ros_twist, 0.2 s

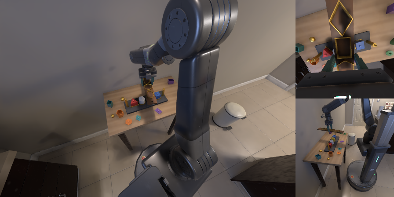R 172 486 1021, -2 0 -100, 91 -42 -2, 60. Base. Head 54 52. Camera -127 64 1519, 35 49 -79, 81 -58 0

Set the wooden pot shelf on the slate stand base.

twist: {linear: {x: -0.029, y: -0.020, z: -0.009}, angular: {x: 0.00, y: -0.01, z: -1.25}}
gripper: {position: 0.050}
cmd_vel: {linear: {x: 0.000, y: 0.000}, angular: {z: 0.00}}
head: {pan: 0.00, tilt: 0.00}
